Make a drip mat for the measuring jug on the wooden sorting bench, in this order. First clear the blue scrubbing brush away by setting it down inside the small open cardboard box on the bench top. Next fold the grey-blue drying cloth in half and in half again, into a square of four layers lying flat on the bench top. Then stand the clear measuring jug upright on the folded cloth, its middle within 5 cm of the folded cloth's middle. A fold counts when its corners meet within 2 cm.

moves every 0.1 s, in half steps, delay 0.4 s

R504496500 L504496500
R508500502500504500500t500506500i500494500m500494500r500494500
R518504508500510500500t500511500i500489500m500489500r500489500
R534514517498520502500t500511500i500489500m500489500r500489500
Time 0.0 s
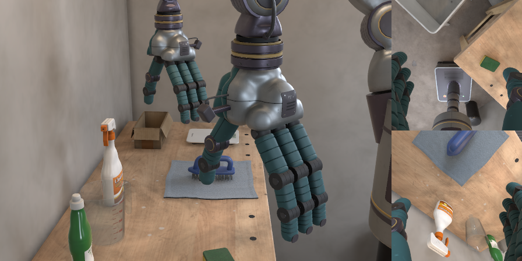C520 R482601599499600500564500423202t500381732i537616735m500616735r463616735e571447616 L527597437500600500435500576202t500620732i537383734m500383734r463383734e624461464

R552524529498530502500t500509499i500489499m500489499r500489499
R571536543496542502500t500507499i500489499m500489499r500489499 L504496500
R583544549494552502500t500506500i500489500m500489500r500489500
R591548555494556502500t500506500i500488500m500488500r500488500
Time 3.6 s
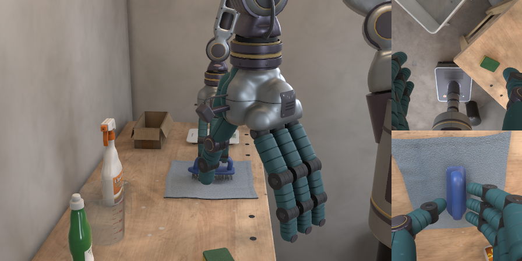C520 R517652621496600495491494401039t500465730i537532734m500532734r463532734e561460626 L526597437500600500435500576202t500620732i537383734m500383734r463383734e624461464

Rt500502500i500498500m500498500r500498500
Rt500505500i500496500m500496500r500496500
hold
Rt500505500i500496500m500496500r500496500
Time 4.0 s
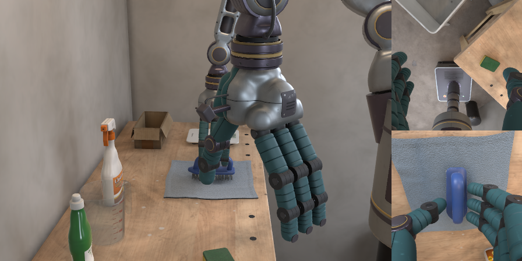C520 R517653621496600495491494401044t500462732i537535734m500535734r463535734e560461626 L527597437500600500435500576202t500620732i537383734m500383734r463383734e624461464

Rt500505500i500496500m500496500r500496500
Ri500496500m500496500r500496500
Rt500504500i500496500m500496500r500496500
Rt500504500i500496500m500496500r500496500
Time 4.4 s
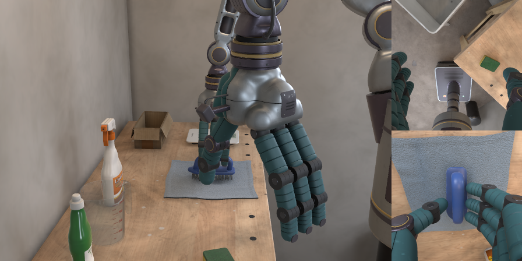C520 R517653621496600495491494401036t500467732i537531734m500531734r463531734e559461626 L526597437500600500435500576202t500620732i537383734m500383734r463383734e624462464

Rt500504500i500496500m500496500r500496500
R504496500t500504500i500496500m500496500r500496500
Rt500499500i500501500m500501500r500501500
Rt500506498i500498499m500498499r500498499
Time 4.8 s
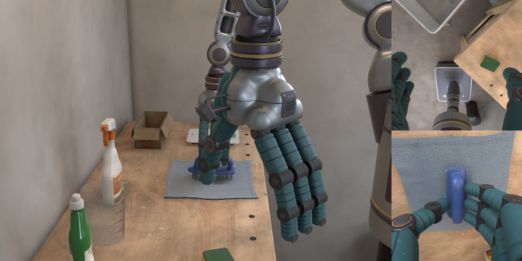C520 R517653621496600495491494401027t500472732i537526734m500526734r463526734e560461626 L527597437500600500435500576202t500620732i537383734m500383734r463383734e624461464

Rt500512495i500495498m500495498r500495498
Rt500517493i500491497m500491497r500491497
hold
hold
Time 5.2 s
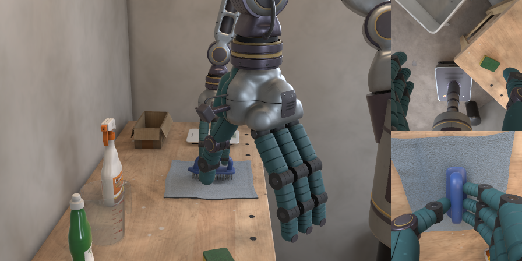C520 R517653621495600495491494401024t500473732i537525734m500525734r463525734e560461626 L527597437500600500435500576202t500620732i537383734m500383734r463383734e624461464

hold
Rt500514495
hold
R504494498
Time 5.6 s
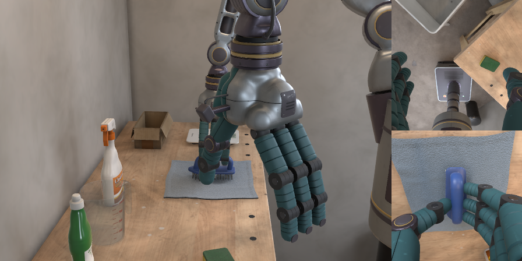C520 R517653621496600495491494401021t500475731i537524734m500524734r463524734e559461626 L526597437500600500435500576202t500620732i537383734m500383734r463383734e624461464

hold
hold
hold
R500486504500502500500
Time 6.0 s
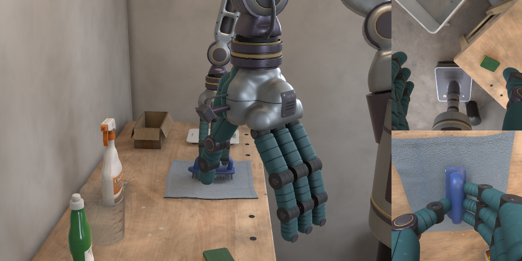C520 R517653621496600495491494401021t500475731i537524734m500524734r463524734e560461626 L526597437500600500435500576202t500620732i537383734m500383734r463383734e624461464

R496472510500504500500
R490448518500508500500
R486428526500512500500
R479412538500518498500
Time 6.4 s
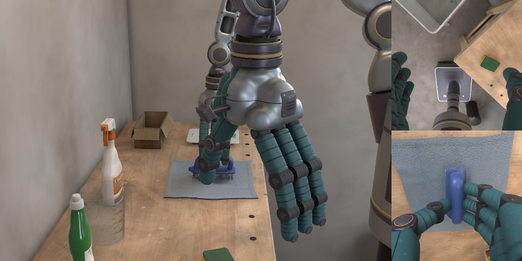C520 R517653621496600495490495401021t500475731i537524734m500524734r463524734e560461626 L526597437500600500435500576202t500620732i537383734m500383734r463383734e624462464

R471408550500524498500
R459416567500530498500
R451430577500534498500
R445450587500540498500
